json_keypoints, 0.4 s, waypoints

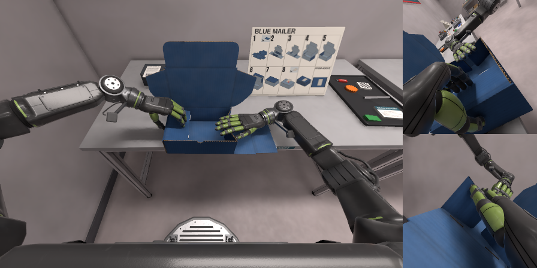R 450 -126 823, -15 61 -78, -26 74 63, 28, tips 55 104 74, 27 141 100, 5 153 101, -17 144 98, -40 122 86. L 460 105 893, 0 -33 -94, 0 94 -33, 60, tips 15 -9 124, 21 -84 125, 4 -85 125, -12 -85 122, -27 -87 109. Base. Head 0 52. Camera 96 1 1309, 61 0 -79, 0 -100 0
{"right": {"points": [468.5, -199.3, 916.6, 456.5, -144.0, 808.1, 443.9, -108.5, 838.4], "thumb": [55.0, 103.8, 74.4], "index": [27.4, 141.0, 99.5], "middle": [4.9, 153.2, 101.5], "ring": [-17.3, 144.3, 97.9], "little": [-39.8, 121.9, 86.3]}, "left": {"points": [459.7, 144.9, 1006.6, 459.6, 143.3, 880.1, 459.6, 67.6, 906.5], "thumb": [14.9, -9.2, 124.4], "index": [20.6, -84.0, 125.4], "middle": [3.5, -84.9, 125.4], "ring": [-12.4, -84.9, 121.7], "little": [-27.4, -86.8, 109.0]}, "base": [0.0, 0.0, 0.000], "head": [-0.001, 0.908]}

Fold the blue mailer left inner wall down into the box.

{"right": {"points": [468.3, -198.0, 911.3, 456.0, -144.0, 802.2, 443.8, -108.9, 831.2], "thumb": [54.9, 103.7, 74.5], "index": [27.5, 138.8, 101.5], "middle": [5.4, 153.1, 102.0], "ring": [-17.4, 144.4, 97.9], "little": [-39.9, 122.5, 85.6]}, "left": {"points": [460.6, 132.9, 991.3, 460.4, 141.2, 865.1, 460.3, 64.0, 885.3], "thumb": [15.2, -8.9, 123.8], "index": [20.6, -83.8, 125.4], "middle": [3.5, -83.9, 125.4], "ring": [-12.4, -85.0, 121.7], "little": [-27.4, -86.4, 109.4]}}
